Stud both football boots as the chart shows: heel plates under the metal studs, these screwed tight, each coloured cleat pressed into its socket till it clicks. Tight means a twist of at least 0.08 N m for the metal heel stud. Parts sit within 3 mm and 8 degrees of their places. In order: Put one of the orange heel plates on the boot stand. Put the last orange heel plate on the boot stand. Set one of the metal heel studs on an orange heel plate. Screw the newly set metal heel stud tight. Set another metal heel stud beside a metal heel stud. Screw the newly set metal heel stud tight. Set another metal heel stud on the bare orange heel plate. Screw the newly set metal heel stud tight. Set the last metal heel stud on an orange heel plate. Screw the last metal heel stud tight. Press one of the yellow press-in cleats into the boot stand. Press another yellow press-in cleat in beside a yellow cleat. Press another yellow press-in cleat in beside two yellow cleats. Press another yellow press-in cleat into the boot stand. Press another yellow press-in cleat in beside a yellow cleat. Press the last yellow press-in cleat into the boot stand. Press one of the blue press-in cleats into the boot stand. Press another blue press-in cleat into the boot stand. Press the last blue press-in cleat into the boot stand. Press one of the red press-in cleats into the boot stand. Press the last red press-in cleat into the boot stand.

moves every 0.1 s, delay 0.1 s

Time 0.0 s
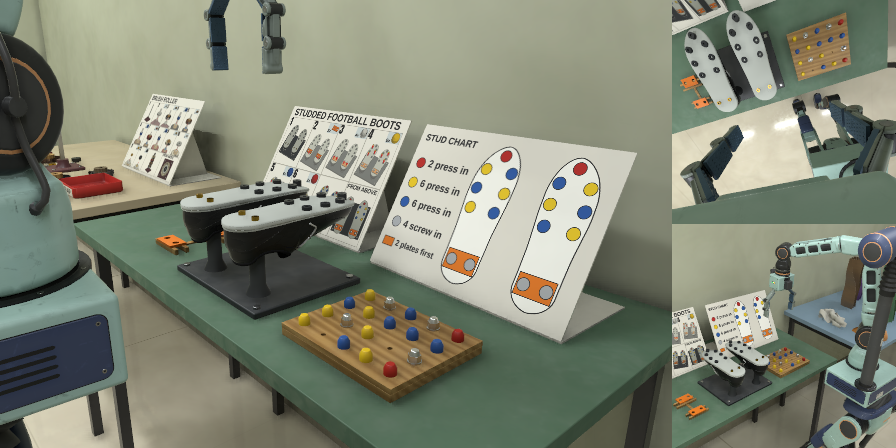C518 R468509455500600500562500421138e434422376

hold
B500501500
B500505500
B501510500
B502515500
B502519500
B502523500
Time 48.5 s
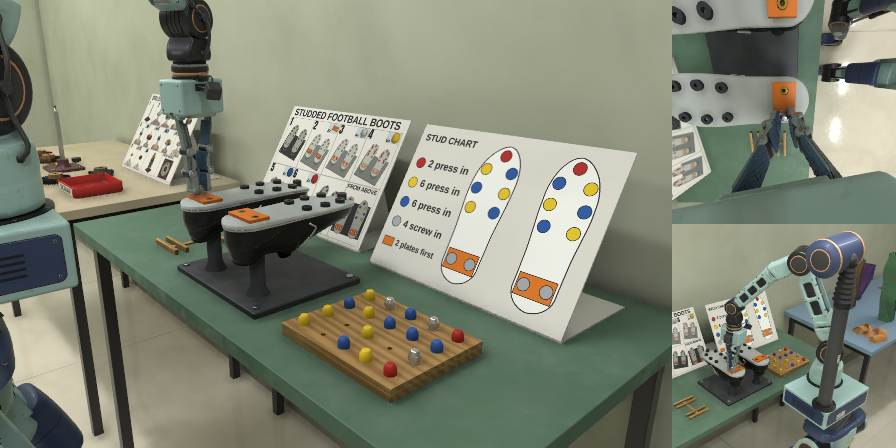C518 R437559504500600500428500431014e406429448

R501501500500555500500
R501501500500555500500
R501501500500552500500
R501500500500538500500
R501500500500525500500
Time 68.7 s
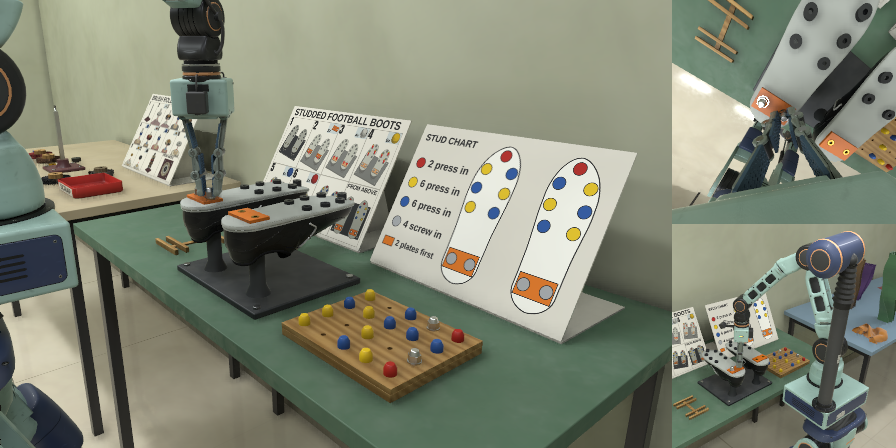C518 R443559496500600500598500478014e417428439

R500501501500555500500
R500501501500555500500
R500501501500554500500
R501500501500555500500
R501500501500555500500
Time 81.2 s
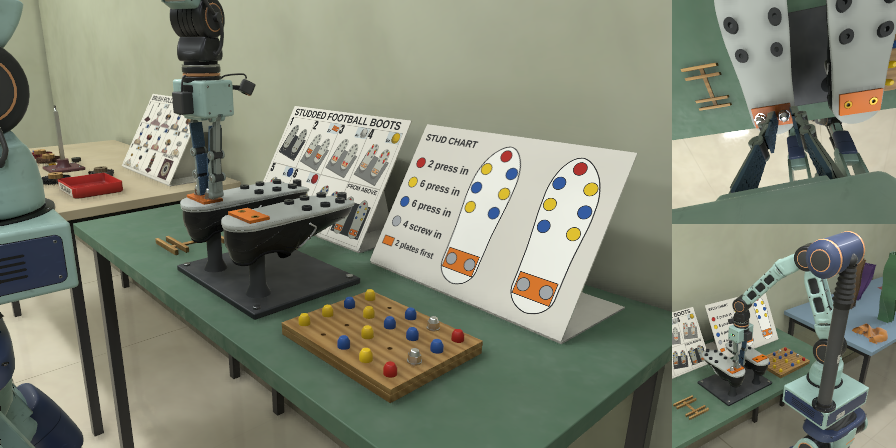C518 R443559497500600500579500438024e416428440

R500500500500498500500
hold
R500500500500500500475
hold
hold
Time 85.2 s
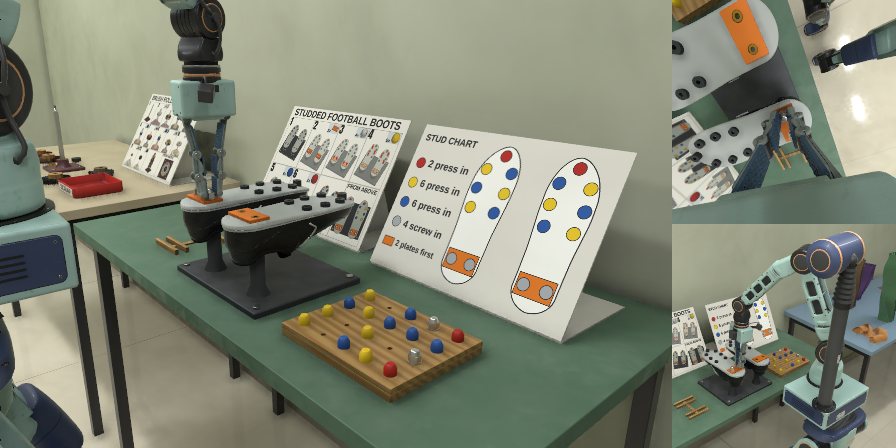C518 R443559496500600500413500450014e409428444

R500499501500518500500
R500500501500518500500
R500500501500518500500
R500500501501519500500
R500500501500519500500
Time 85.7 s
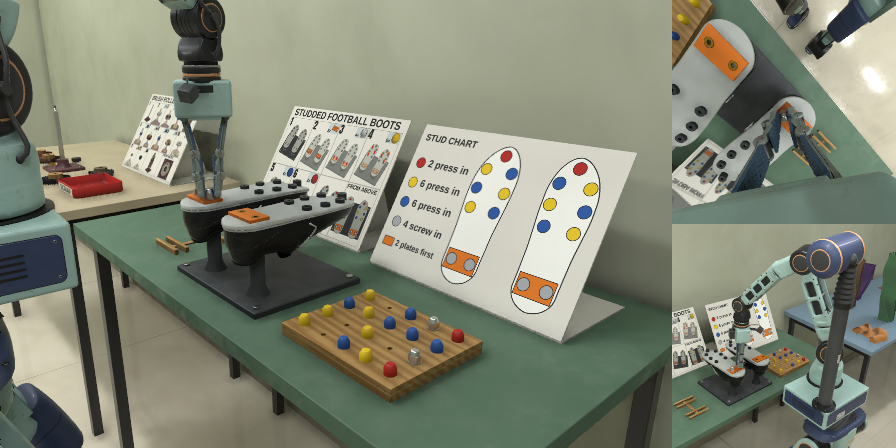C518 R443559496500600500401500483014e407428445

R500500501500519500500
R501500501500518500500
R501500501501514500500
R501500501500510500500
R501500501500508500500
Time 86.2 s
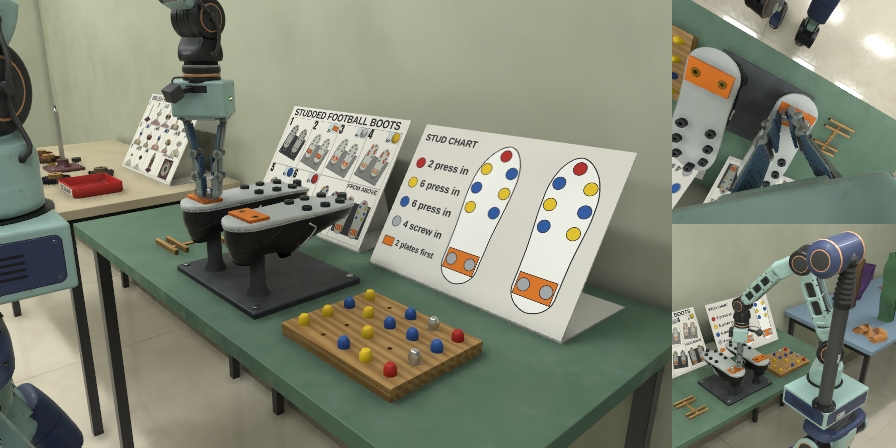C518 R443559496500600500401500514014e406428446

R500500500500497500500
hold
hold
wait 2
R500500500500500500514
R500500500500500500511
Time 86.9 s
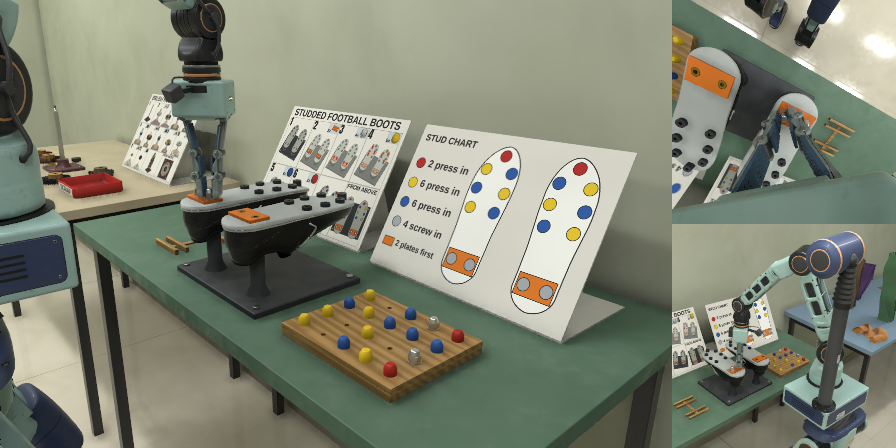C518 R443559496500600500401500512014e406428446

hold
hold
hold
hold
R500490499
R503481498500499500500
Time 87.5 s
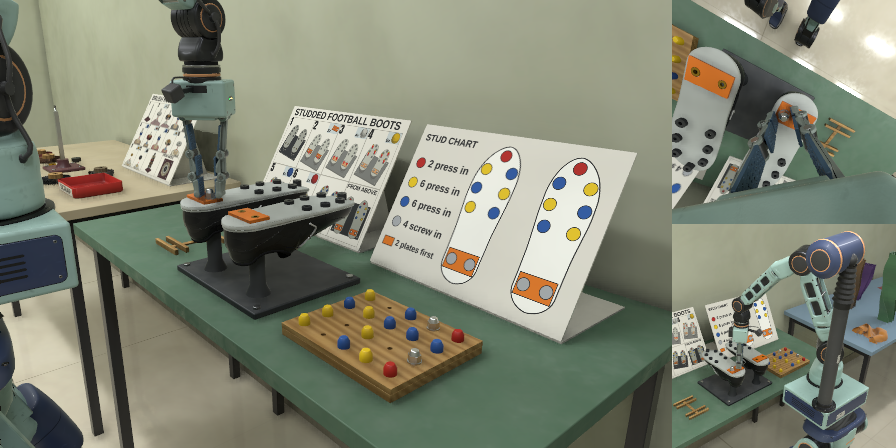C518 R443559496500600500401500512025e406428446

R517484489500490500505
R533493479500480500500
R542498473500474500500
R545498471500470500497
R546498471500467500500
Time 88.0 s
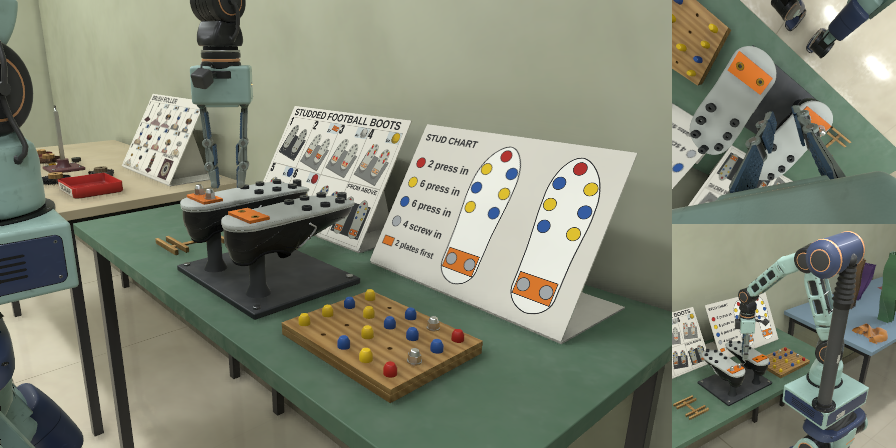C518 R456553489500600500401500486030e409427440

R546498472500466500500
R546499472500463499500
R546501471500461499500
R544503470500461500500
R543506469500460499500
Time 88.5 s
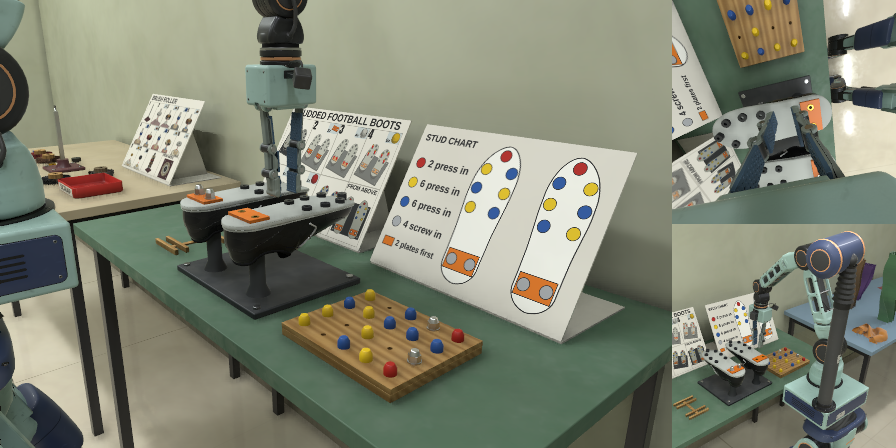C518 R484553472499600501437500423028e425430438

R544510469500458499500
R543514471500458499500
R543518473500458499500
R541521473500458499500
R539521474500460499500
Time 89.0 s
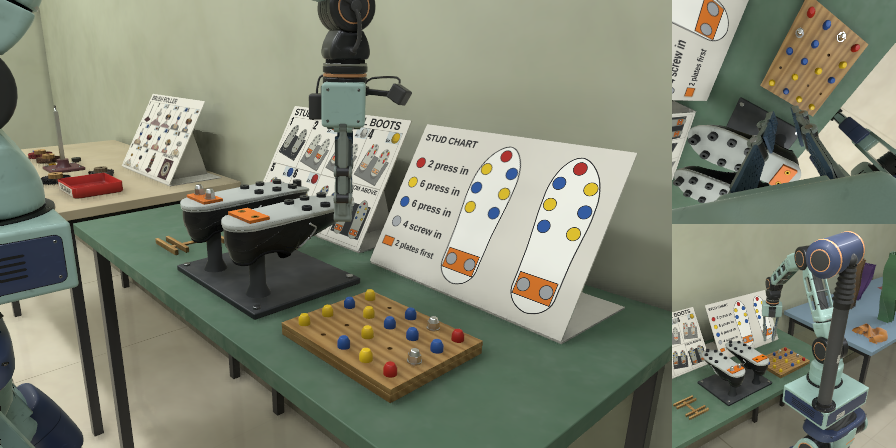C518 R508560456499600500511500401028e444438433

R539521474500462499500
R540522473500462499500
R538524475501464499500
R533530478501467499500
R527536482500470499500
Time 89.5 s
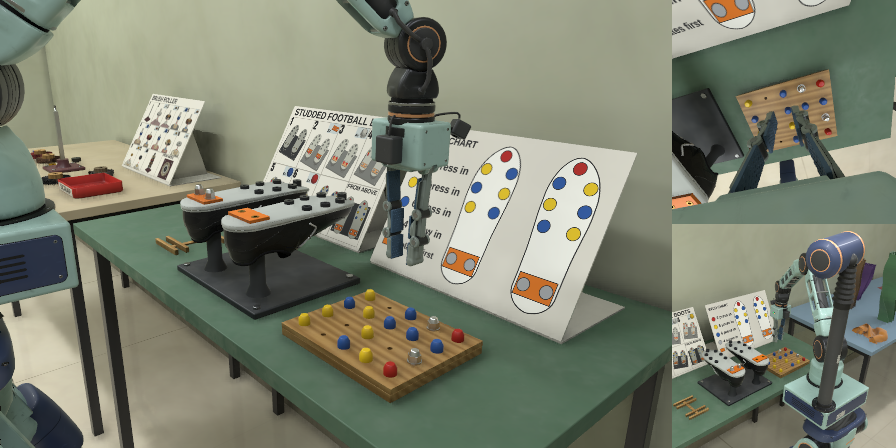C518 R529573442499600500573501432028e463452424

R516533490500472499500
R507526497500476499500
R502515500500486499500
R500508500
R500503500
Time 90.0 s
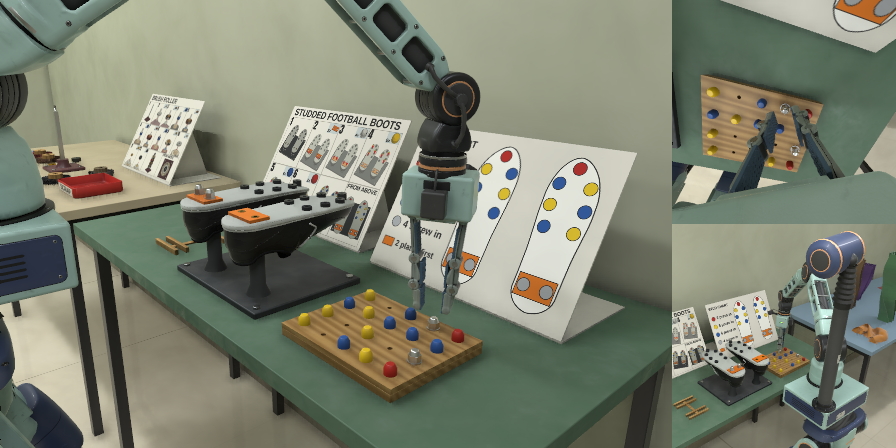C518 R535587438499600500594501466028e471461421

hold
hold
hold
R501507500
R502514500
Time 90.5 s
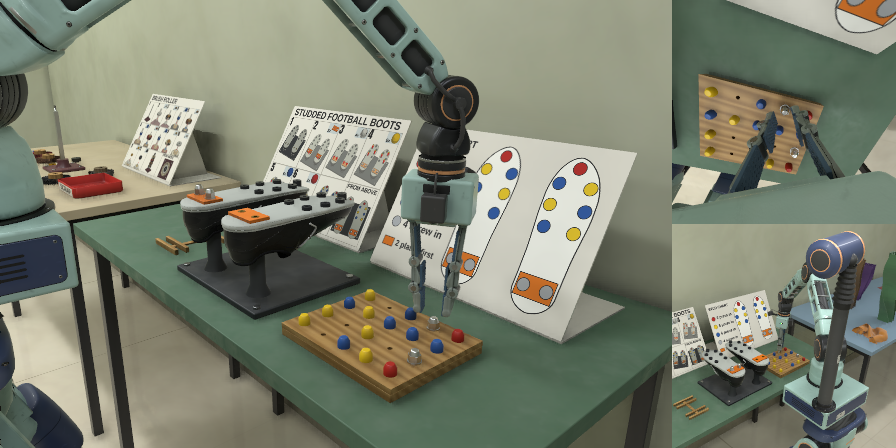C518 R536588438499600500594501466028e471462421

R501515500
R501510500
R501505500
hold
R500500500
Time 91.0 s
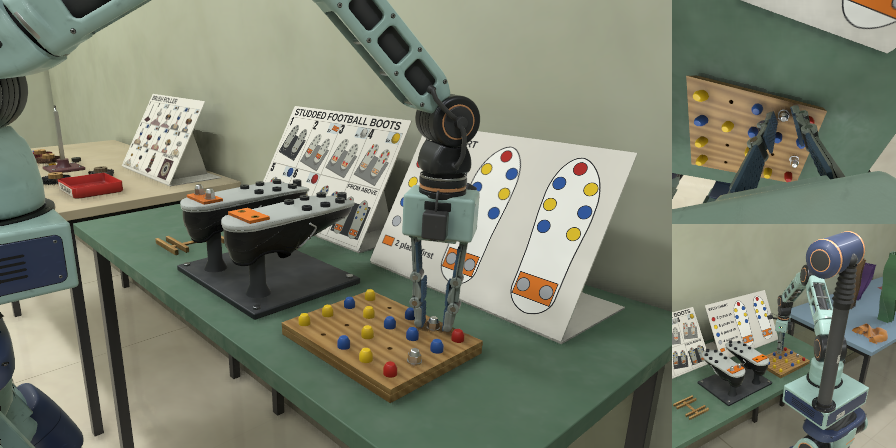C518 R536593438499600500594501466028e473465421

hold
R500500500500500500472
hold
hold
hold
hold
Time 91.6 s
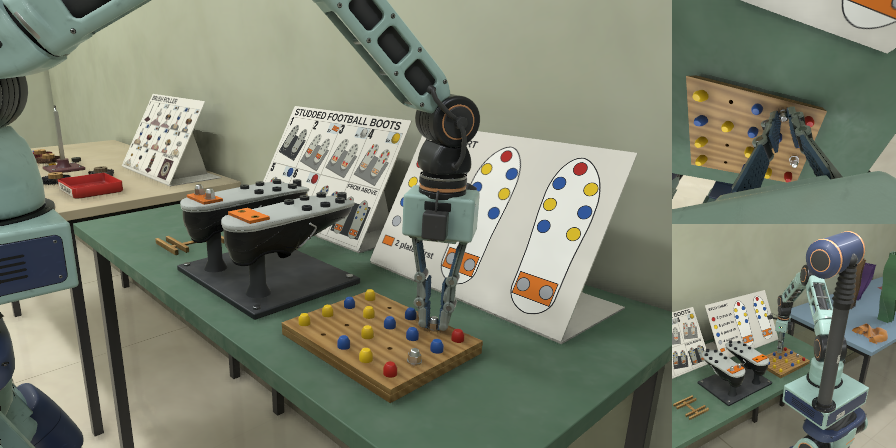C518 R536593438499600500594501466015e473465421

hold
hold
hold
R500492500
R500484500500498500500
R497476501500490500500
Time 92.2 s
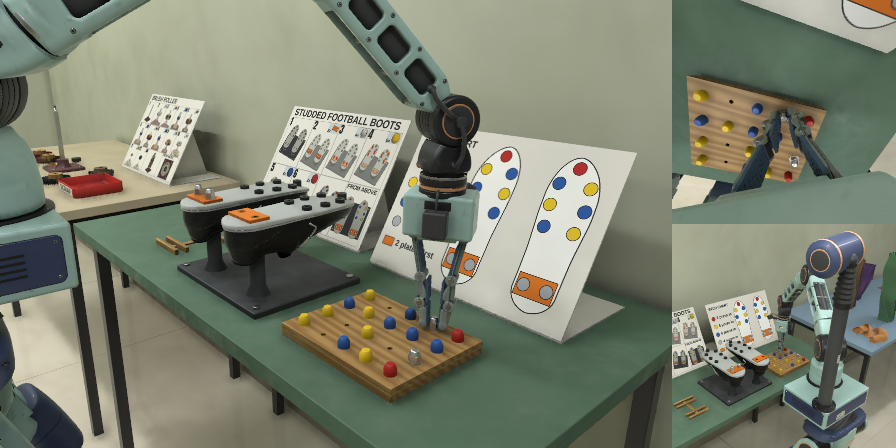C518 R536592438499600500594501466014e473464421

R492472503500480500500
R484469507500474500500
R476469513500471500500
R469472516500468501500
R466475517500466501500
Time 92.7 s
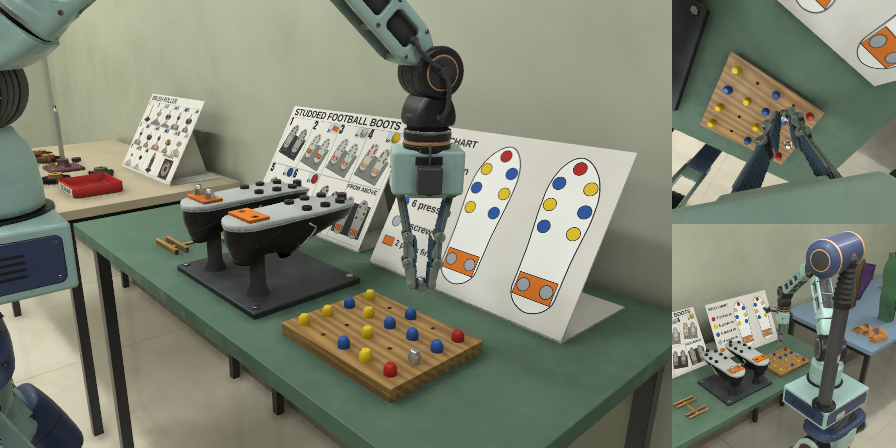C518 R528575442500600500600500509014e462449417

R466477518500464501500
R466478518500463501500
R466478518500461501500
R466478518500460501500
R466478518500460501500
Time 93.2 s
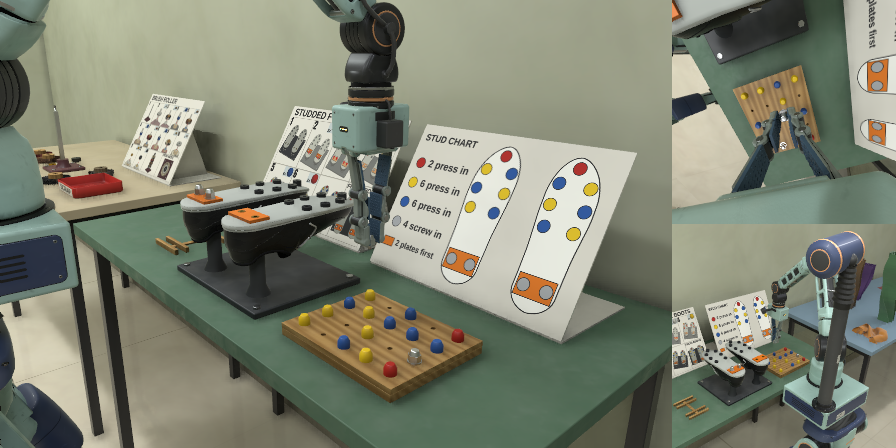C518 R509562451500600500569500573014e448438415

R465479518500460501500
R463481519500460501500
R462485520500461501500
R462490521501461501500
R462495521501462502500
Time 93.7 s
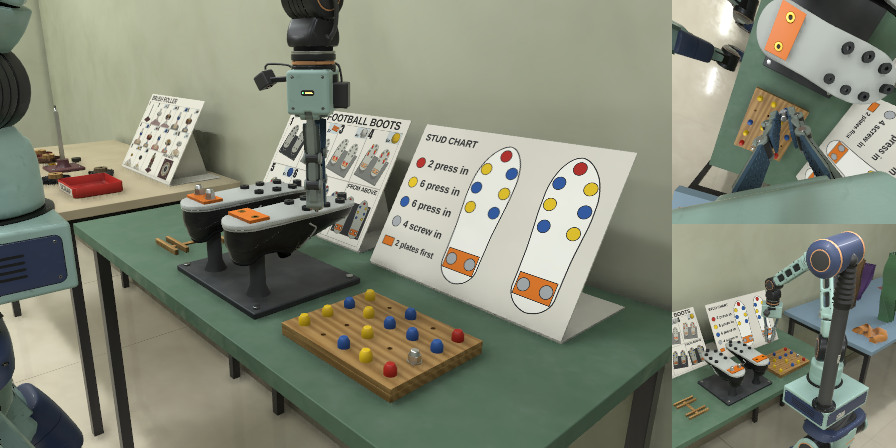C518 R490553460501600499507500600014e438431413

R462498520500464501500
R463500519500466501500
R463503519500468501500
R466504518501470501500
R474503514501473501500e502501498
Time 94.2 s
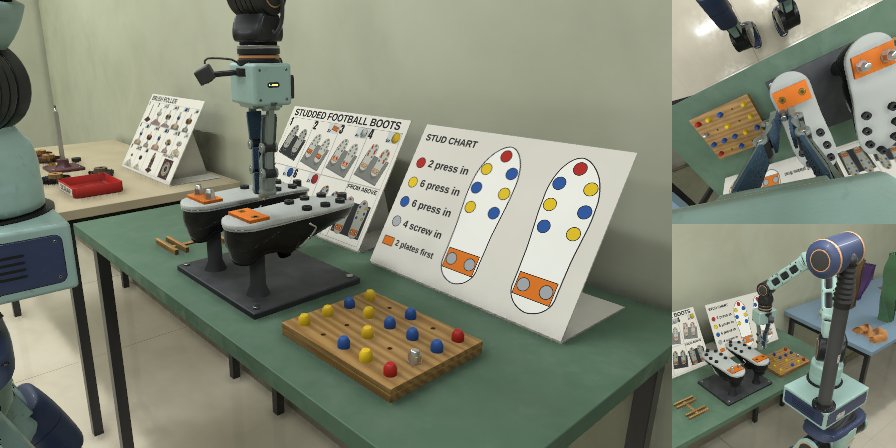C518 R467552472500600499438500578014e430428415

R483502509500477501500e510504493
R493501505500486501500e509504494
R498500502e504502497
Re501500498
hold
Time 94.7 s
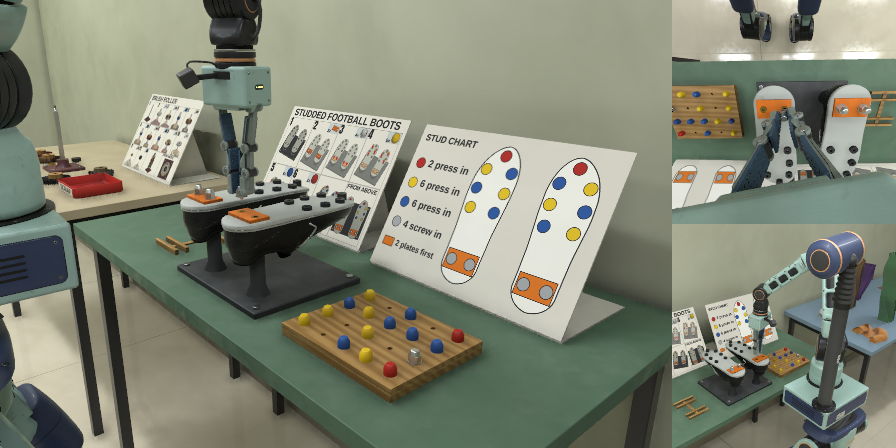C518 R461553476499600500418500558014e433429413

R501502500
R500507501e509504498
R500512501e516507497
R500512500e513506499
R500509501e507503501
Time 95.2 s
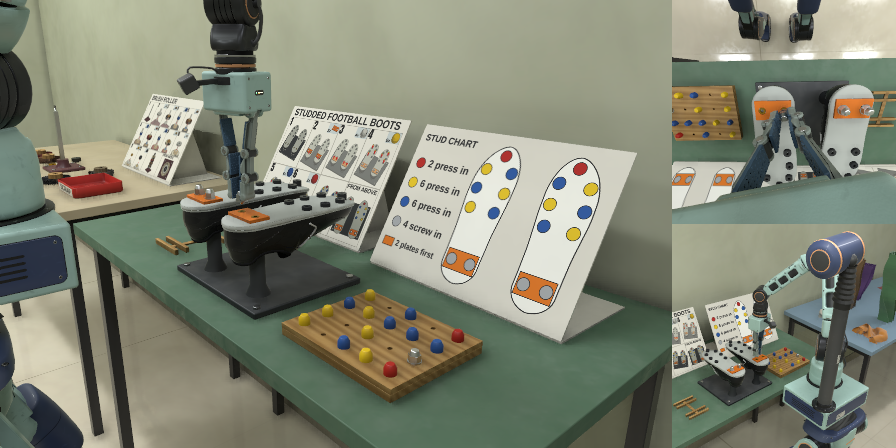C518 R461556476499600500418499558014e438431413

R500505501e503501502
R500503500500504499500e500500501
R500502500502523499500e492496504
R500500500501544500500
R500500500499554500500
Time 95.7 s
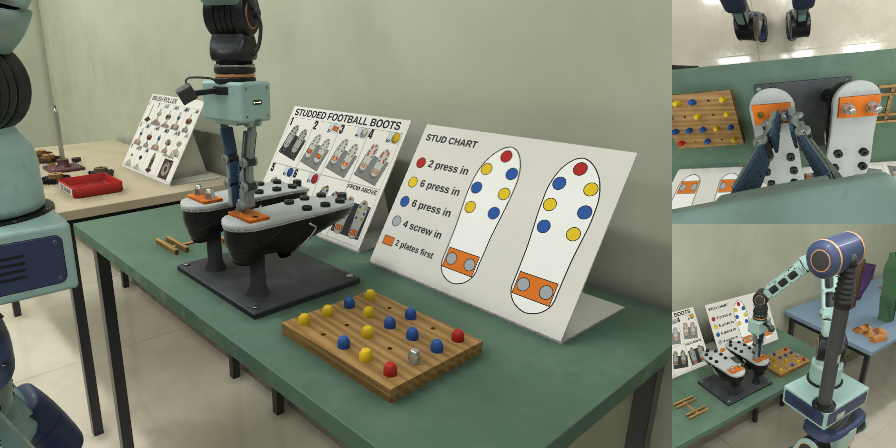C518 R461559476500600500428499569014e438431414

R499500501499555500500
R499500501500554500500
R499501501500555500500
R500501501500554500500
R500500501500554500500
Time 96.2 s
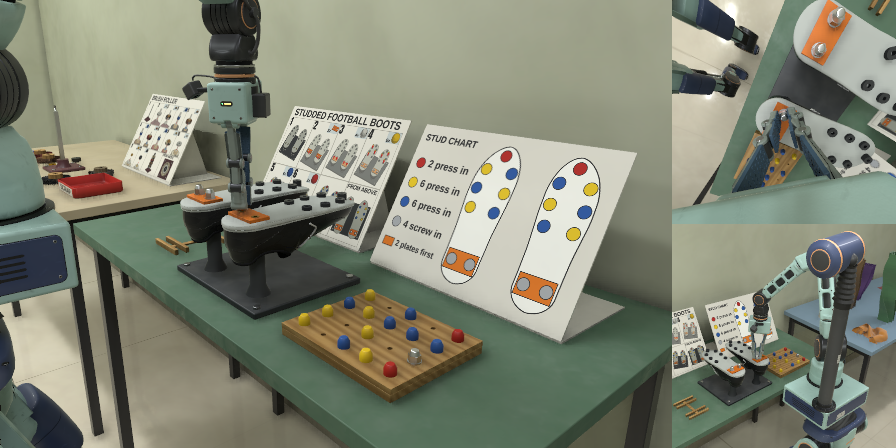C518 R461559476500600500533500594014e429428421

R500500501500555500500
R500500501500555501500
R500500501500555501500
R500500502500555500500
R500500502500555500500
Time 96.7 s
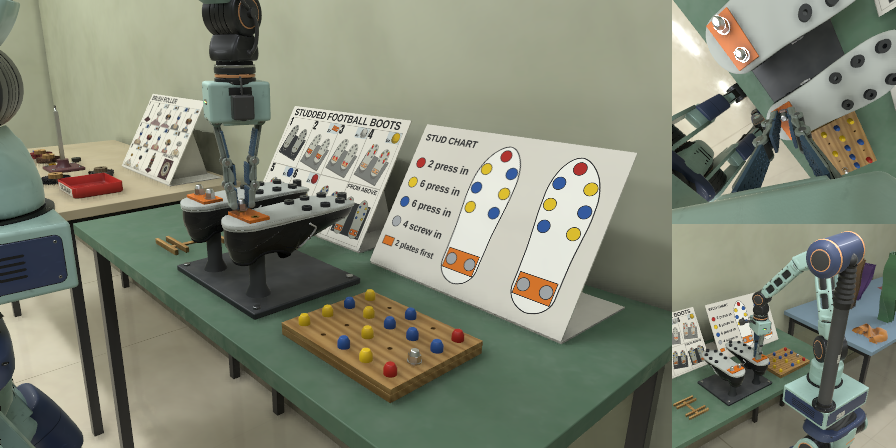C518 R461559476499600500596500529014e425427425

R500500502500554500500
R500500502500554500500
R500500501500556501500
R501500501500555501500
R501500501500554500500
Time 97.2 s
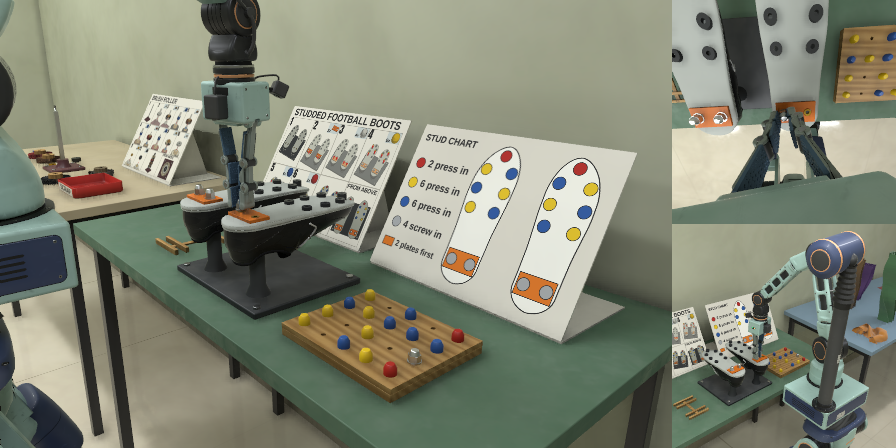C518 R461559476500600500572500431014e422426428

R501500501500554500500
R501500501500555500500
R500500501500555500500
R500500501500555500500
R500500501500554500500
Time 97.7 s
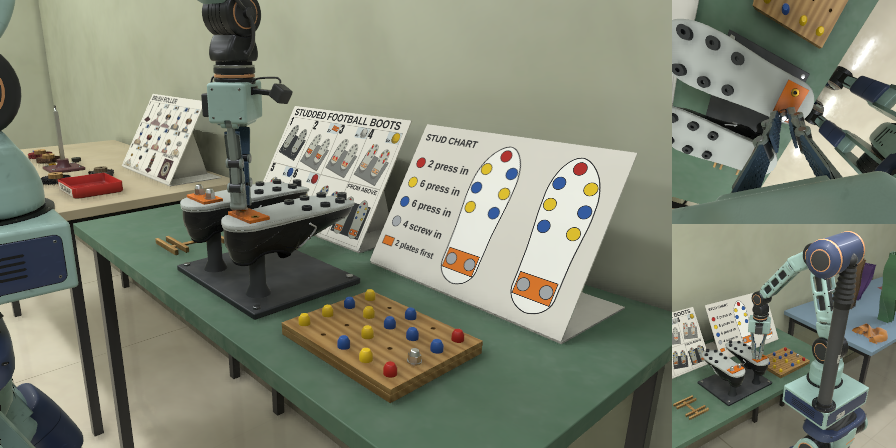C518 R461559476500600500476500403014e419426431

R500500501500555500500
R500500500500555500500
R500500500500554500500
R500500500500555500500
R500500500500555500500
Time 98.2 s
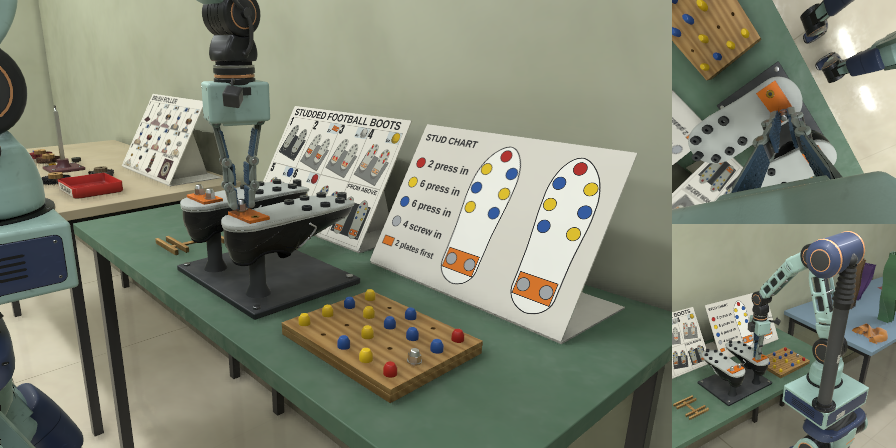C518 R461559476500600500402500481014e416426434

R500500500500555500500
R500500500500551501500
R500500500500531501500
R499500500500511500500
hold
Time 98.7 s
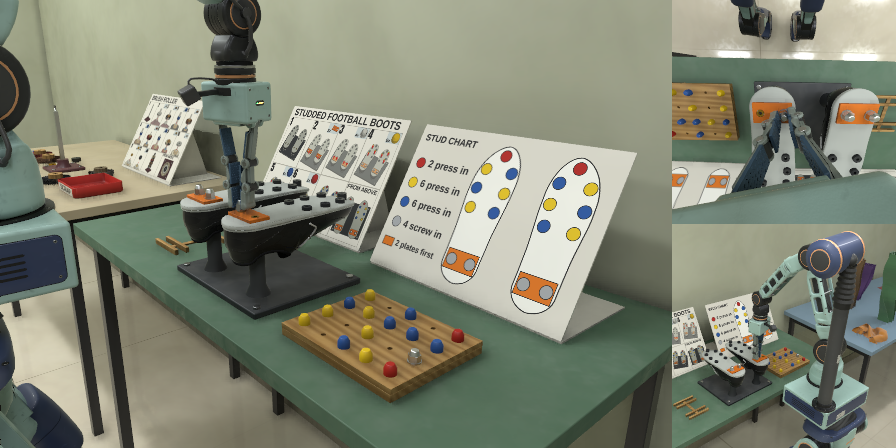C518 R461559476500600500418500558014e414426436

hold
R499500500499500501515
R499500500499500500510
R499500500500500500500
hold
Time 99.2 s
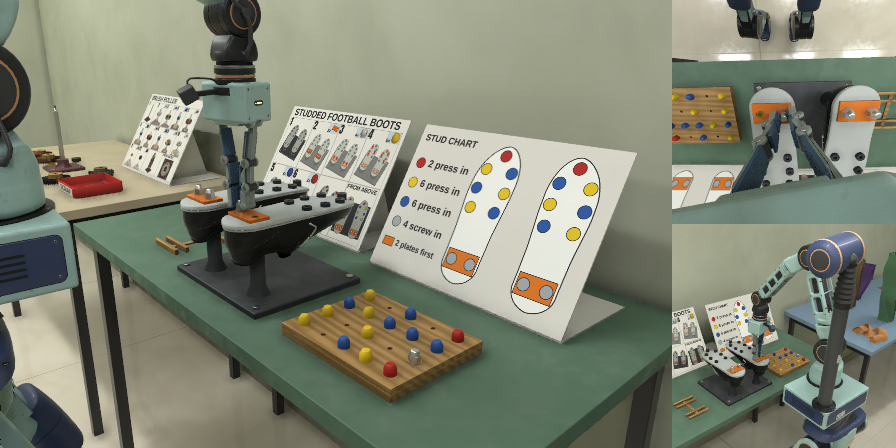C518 R461559476500600500419500558024e414426436

R501500500500496500500
R501500500500476500500
R500500500500456500500
R500500500500447500500
R500499500500445500500
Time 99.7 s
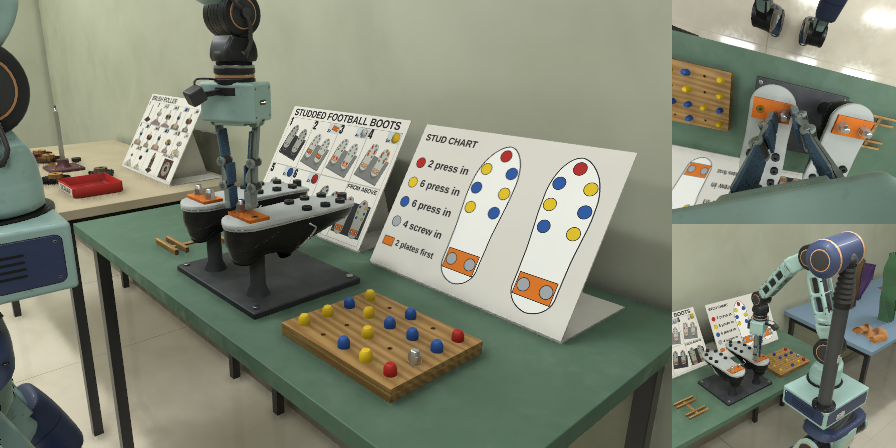C518 R461559476500600500404500527024e415426435

R500499500501445500500
R500500500501446501500
R500501500500446500500
R500501500500445500500e507500494
R500500500500445500500
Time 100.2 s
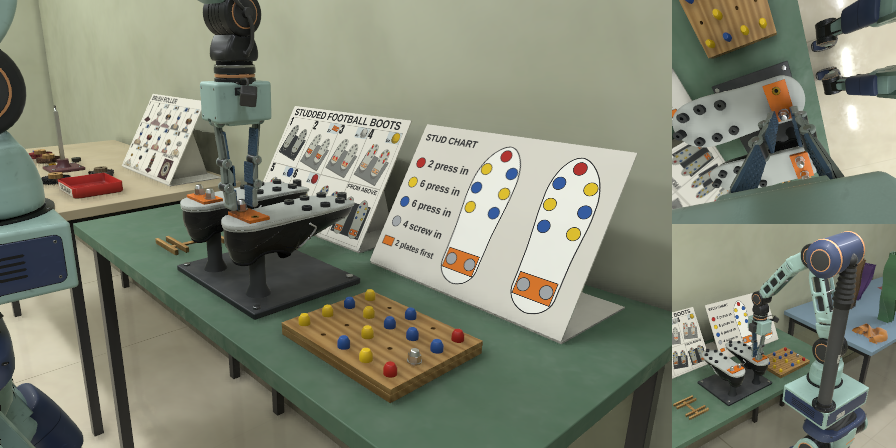C518 R461559476500600500428500430024e417426433

R501500500500444500500
R500500500500445500500
R499500500500446500500
R499500500500446500500
R500500500500445500500
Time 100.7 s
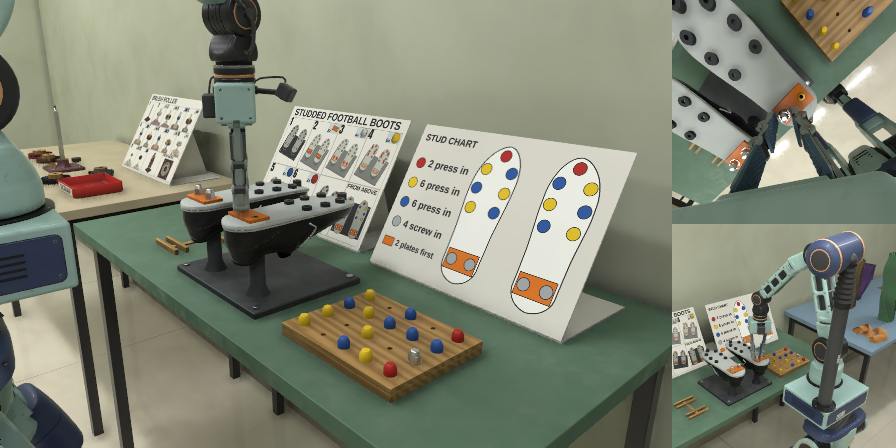C518 R461559476500600500535500406024e421426429

R500500500500446501500
R500500500500445501500
R500500500501445500500
R500500500501445500500
R500500500500445500500
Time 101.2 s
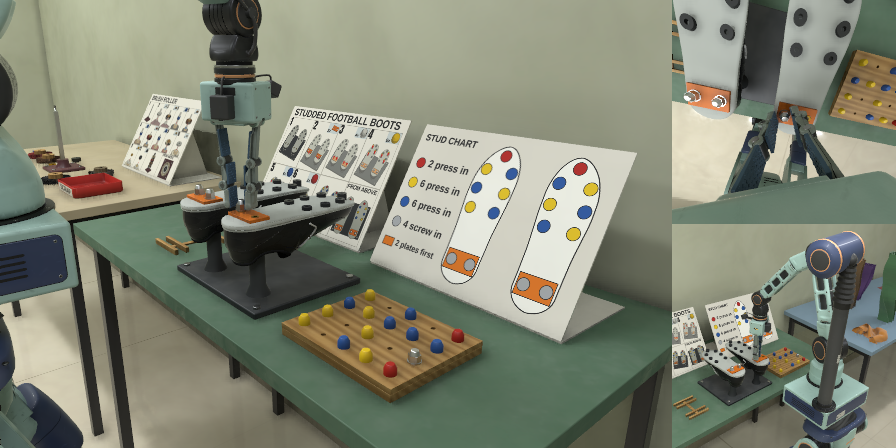C518 R461559476499600500596501473024e423426427

R500500500500446500500
R500500500500446500500e508502491
R500500499500445500500
R501500500501445500500
R500500501501445500500
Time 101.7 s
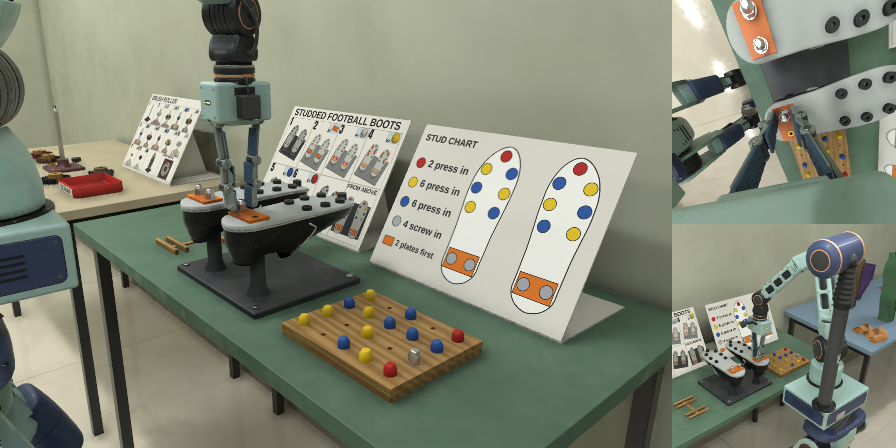C518 R461559476499600500564501577024e428427422

R500500500500445500500
R500500500500445500500
R500500500500445500500
R499500500501446500500
R499500500501445500500
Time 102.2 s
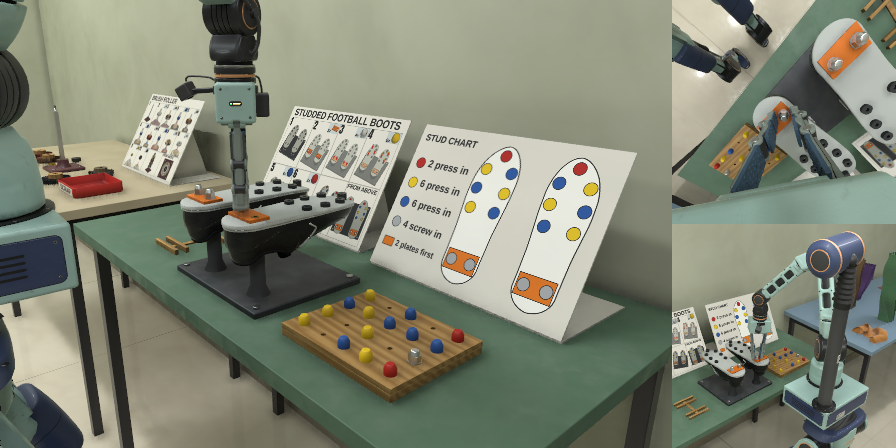C518 R461559476499600500475500597024e432429419

R500500500500449500500
R500500500500468500500
hold
hold
hold
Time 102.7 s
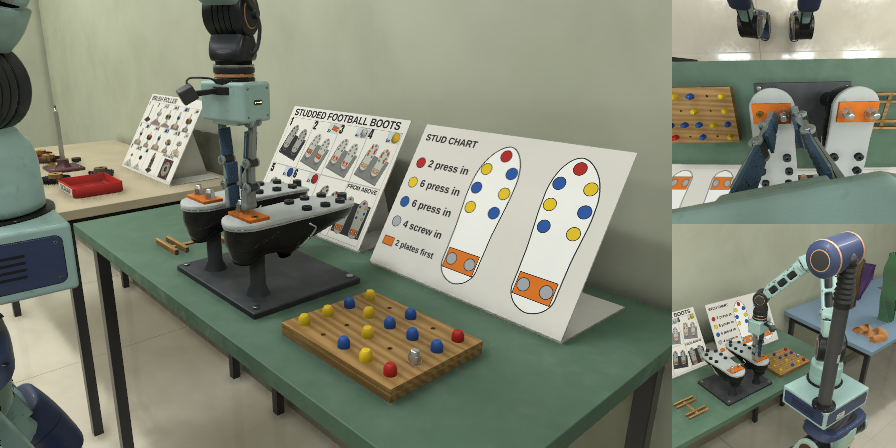C518 R461559476500600500418500558024e436431415

R500500500500500500475
hold
hold
hold
hold
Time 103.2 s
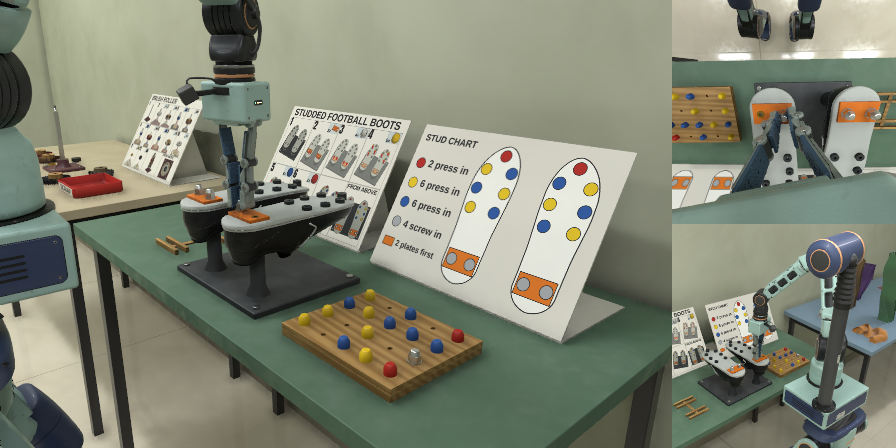C518 R461559476500600500418500558015e436431415

hold
R499500501500504500500
R499500501500523500500
R499500501500544500500
R500500501500554500500
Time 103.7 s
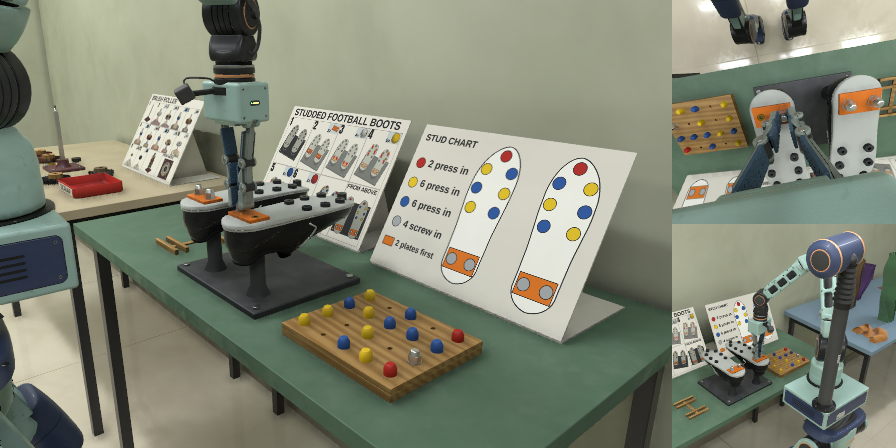C518 R461559476500600500442500582014e434429417

R500500501500556500500
R499500501500555500500
R499500500500555500500
R499500500500555500500
R500500500499555501500
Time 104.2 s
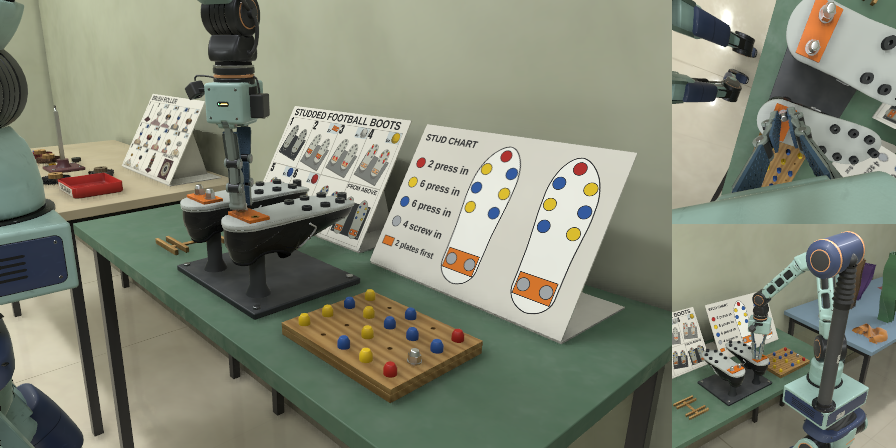C518 R461559476500600500543500590014e427427422

R500500500499555501500
R499500500500554500500
R499500500500554500500
R500500500499556501500
R499501500499555501500
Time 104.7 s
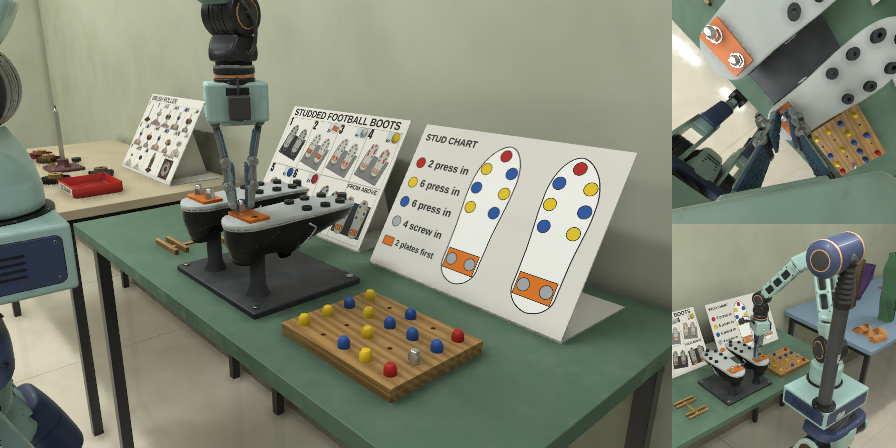C518 R461559476499600500600501508014e424427426

R499500500500554500500
R499500500500554500500
R499500500499554501500
R499500500500555501500
R498500500500555500500
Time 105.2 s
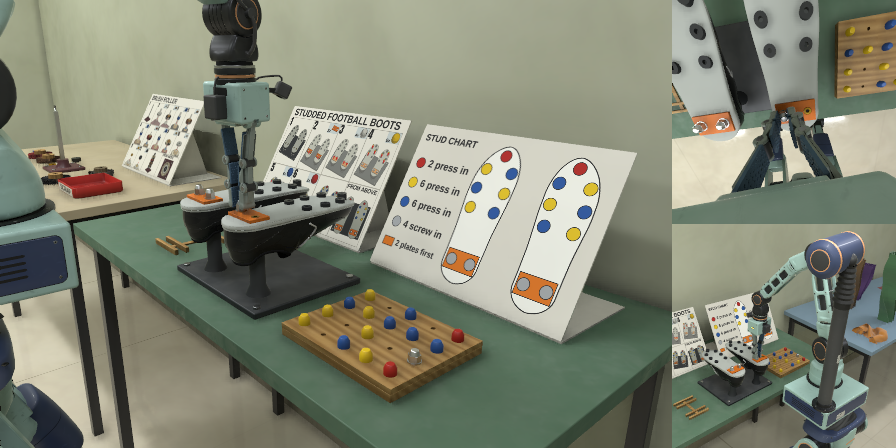C518 R461559476500600500566500425014e421426429

R498500500499555500500
R499500500500554501500
R499500500500555501500
R499500500500555500500
R499500500500554500500
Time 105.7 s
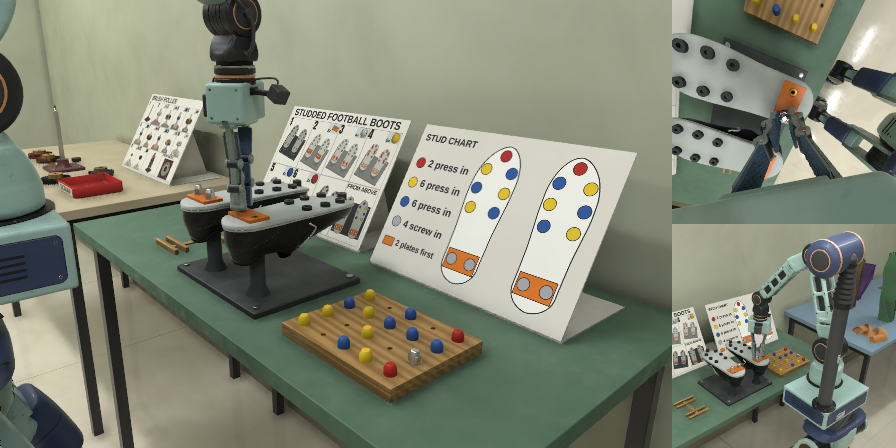C518 R461559476500600500467500406014e419426431

R499500500500555501500
R499500501500555501500
R499500501499555500500
R499500501500555500500
R499500501500554500500e499500502
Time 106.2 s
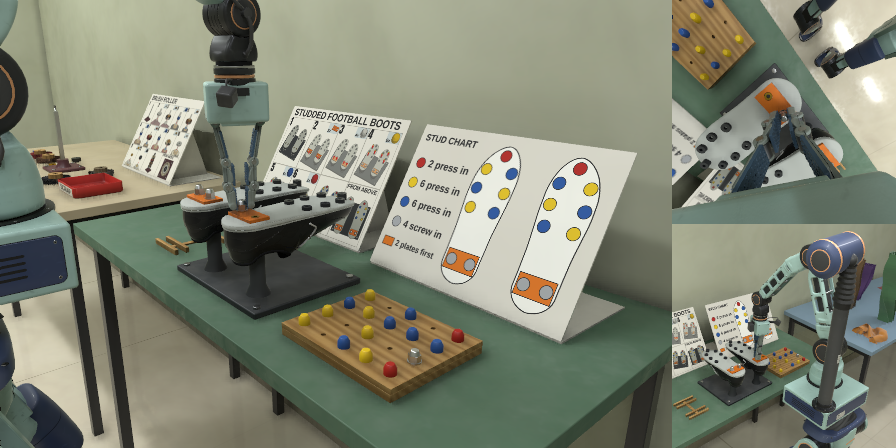C518 R461559476500600500402500481014e416426434

R499500501500555500500
R499500501500551501500
R499500501500532500500
R499500501500511500500
hold
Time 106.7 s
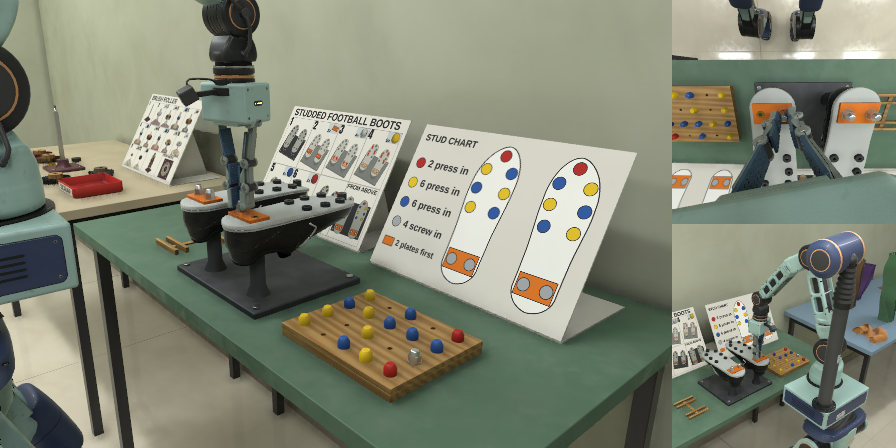C518 R461559476500600500419500558014e415426435

hold
R499500500500499500514
R499500500500499500510
hold
hold
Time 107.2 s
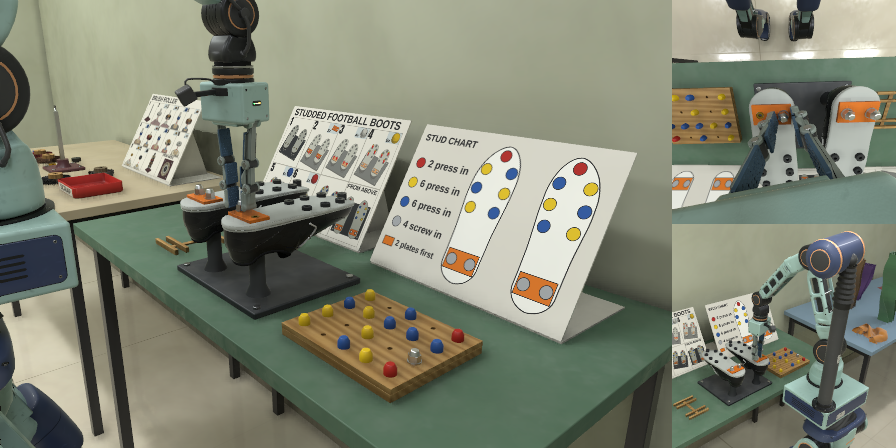C518 R461559476500600500419500559024e414426435

R501500500500487500500
R501500501500465500500
R500500500500450500500
R500500500500446500500
R500500500500445500500
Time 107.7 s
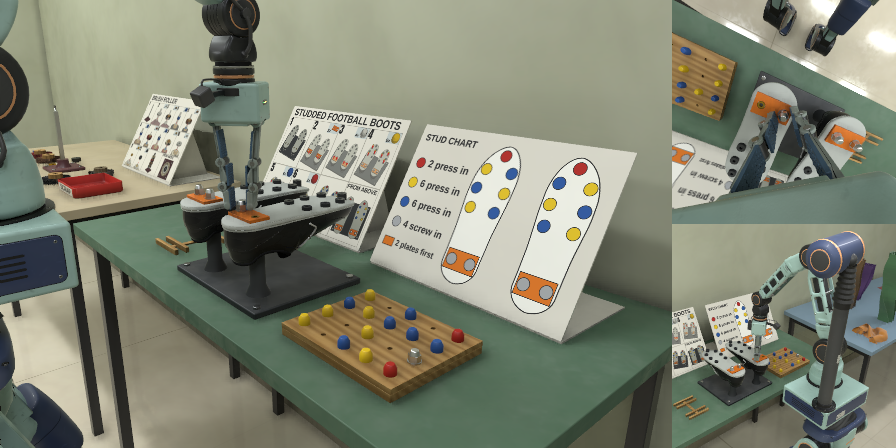C518 R461559476500600500400500507024e416426434

R500500500500444501500
R500500500500445501500
R500500500501445500500
R500500500501446500500
R500500500500445500500
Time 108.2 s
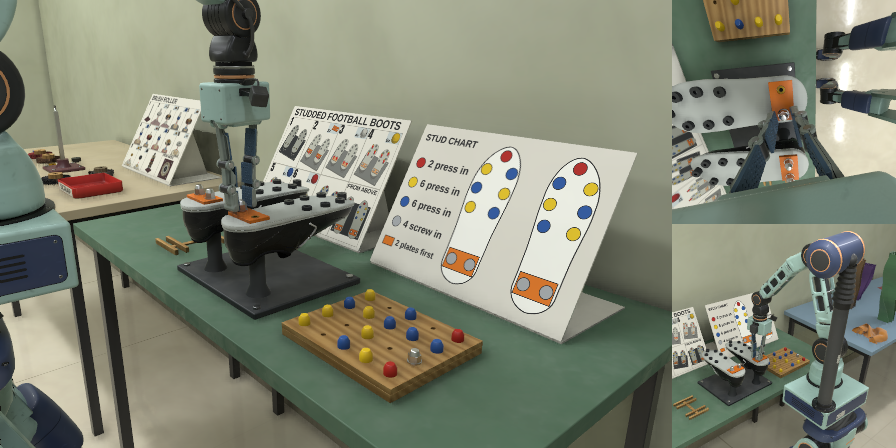C518 R461559476500600500444500417024e418426432

R500500500500444500500
R500500501500444500500
R500500500500446500500
R500500500500445500500
R500500500500445500500
